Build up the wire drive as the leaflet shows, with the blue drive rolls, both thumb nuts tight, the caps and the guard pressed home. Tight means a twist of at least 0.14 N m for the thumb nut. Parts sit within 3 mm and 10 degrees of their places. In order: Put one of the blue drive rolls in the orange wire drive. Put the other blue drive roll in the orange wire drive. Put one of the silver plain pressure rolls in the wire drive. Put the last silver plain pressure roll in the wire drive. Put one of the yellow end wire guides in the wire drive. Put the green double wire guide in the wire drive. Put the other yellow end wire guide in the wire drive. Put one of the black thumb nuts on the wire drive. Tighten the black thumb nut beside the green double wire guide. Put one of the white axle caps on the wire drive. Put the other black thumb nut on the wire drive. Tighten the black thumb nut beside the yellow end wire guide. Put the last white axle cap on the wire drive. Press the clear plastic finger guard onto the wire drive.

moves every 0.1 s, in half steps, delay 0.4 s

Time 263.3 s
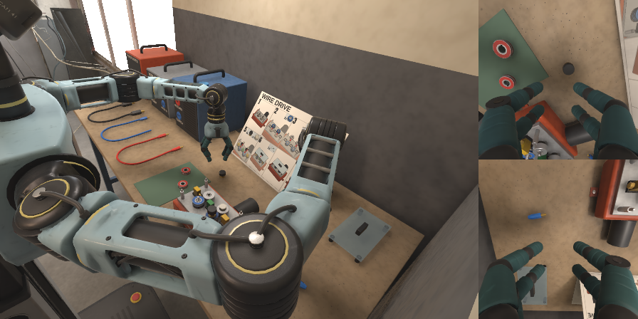C536 R545613355498600499432499573040t519472631i519528631m481528631r481472631e509562287 L488631436503599487597499523039t519528631i519472631m481472631r481528631e410577452

L507524500
hold
hold
hold
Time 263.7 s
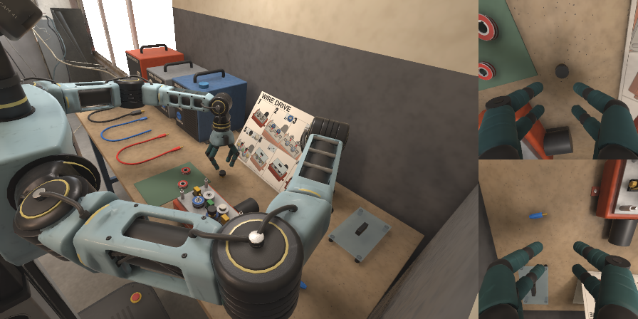C536 R546613355499600499432500573040t519472631i519528631m481528631r481472631e509562287 L493638435506599487590500543039t519528631i519472631m481472631r481528631e414580448

hold
hold
hold
L496498501
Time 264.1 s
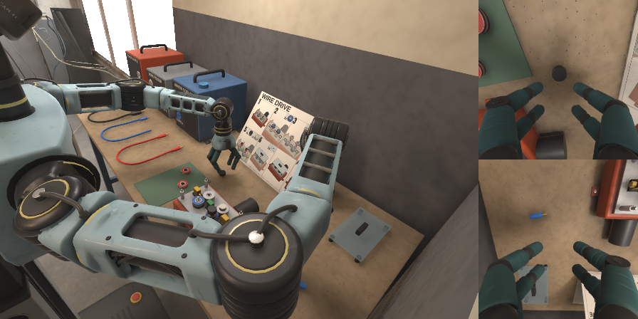C536 R546613355499600499432500573040t519472631i519528631m481528631r481472631e509562287 L495642435506599488588500547039t519528631i519472631m481472631r481528631e415582447

hold
hold
L496498501
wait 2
L497502500
L497508500
L498516501
L500522500
L501526502
